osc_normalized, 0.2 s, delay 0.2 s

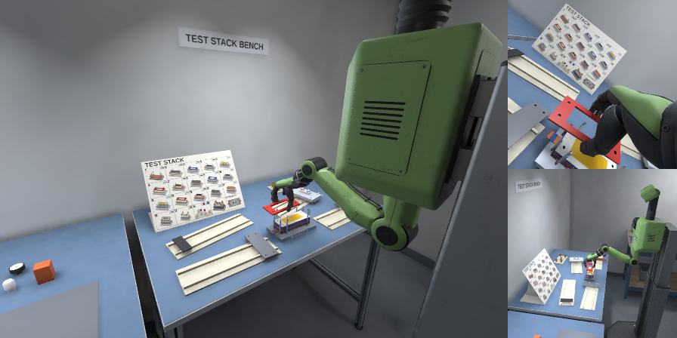R 459 -158 130, 10 0 -99, 99 -1 10, 53, tips 14 13 124, 23 81 126, 6 81 126, -10 43 56. Base. Camera -101 451 559, 73 -60 -32, -64 -77 1

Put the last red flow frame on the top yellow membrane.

[0.001, 0.005, -0.001, 0.000, 0.000, 0.000, 0.20, 0.000, 0.000, 0.000, 0.000, 0.000, 0.000, 0.000, 0.000, 0.000, 0.000, 0.000, 0.000, -0.003, 0.000, -0.034]
